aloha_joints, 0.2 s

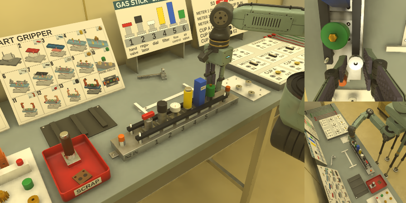R joints 84 105 -80 116 109 -93 123, 615 -168 76, 0 0 -100, 100 0 0, 28. Torso joints 614. Base. Camera 96 460 526, 69 -47 -55, -58 -81 -4
[1.462, 1.839, -1.388, 2.017, 1.894, -1.615, 2.155, 0.23, 0.614, 0.000, 0.000, 0.000]

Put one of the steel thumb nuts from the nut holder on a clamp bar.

[1.450, 1.785, -1.351, 2.016, 1.862, -1.673, 1.668, 0.31, 0.613, 0.000, 0.000, 0.000]
